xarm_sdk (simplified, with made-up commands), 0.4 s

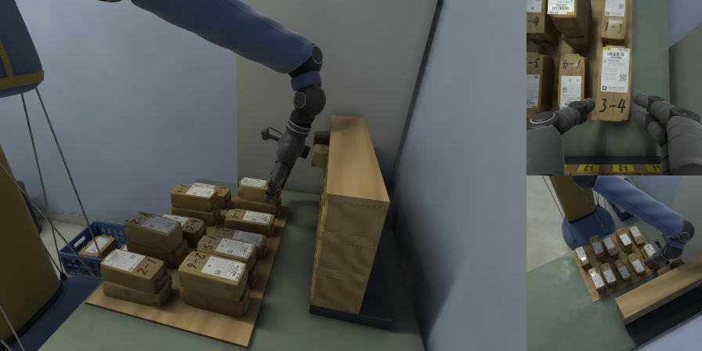R 884 104 97, -29 3 -96, 9 100 0, 63, tips 0 -44 177, 15 42 178, -15 42 178. Base. Camera 972 -593 503, -15 87 -47, 98 18 2
arm.set_servo_cartesian([884.5, 104.1, 97.2, -179.9, -17.0, 174.5])
arm.set_gripper_position(351)
arm.move_thumb(0.0, -43.6, 176.7)
arm.move_index(15.2, 41.6, 178.5)
arm.move_middle(-15.2, 42.2, 178.4)
base.move(0.0, 0.0, 0.0)

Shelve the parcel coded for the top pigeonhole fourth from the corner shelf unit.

arm.set_servo_cartesian([884.2, 104.3, 96.9, -179.8, -16.9, 174.5])
arm.set_gripper_position(254)
arm.move_thumb(0.0, -31.6, 176.7)
arm.move_index(15.2, 29.6, 178.5)
arm.move_middle(-15.2, 30.2, 178.4)
